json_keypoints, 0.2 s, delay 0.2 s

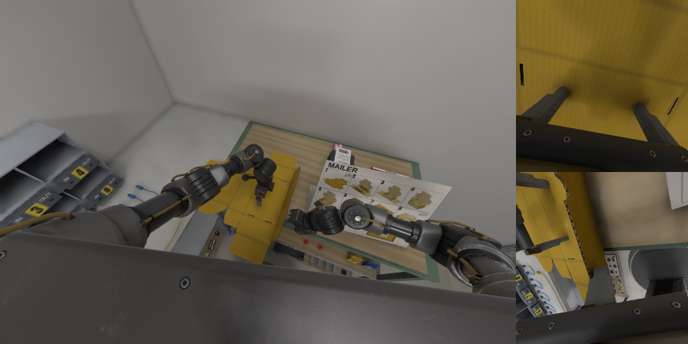R 357 -82 74, 15 55 -82, -22 -79 -57, 0. L 506 27 24, 0 0 -100, 97 -26 0, 109. Base. Head 7 56. Camera 119 8 789, 56 7 -83, 12 -99 0
{"right": {"points": [338.9, -148.3, 172.9, 359.3, -74.3, 80.1, 355.0, -90.2, 68.7]}, "left": {"points": [505.5, 26.9, 143.8, 567.9, 10.7, 23.9, 443.4, 43.8, 23.7]}, "base": [0.0, 0.0, 0.000], "head": [0.120, 0.978]}

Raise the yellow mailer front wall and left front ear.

{"right": {"points": [342.1, -142.6, 174.7, 362.4, -69.1, 81.5, 358.0, -85.2, 70.1]}, "left": {"points": [502.0, 28.6, 134.8, 565.0, 11.5, 14.9, 439.6, 45.9, 14.7]}, "head": [0.118, 0.976]}
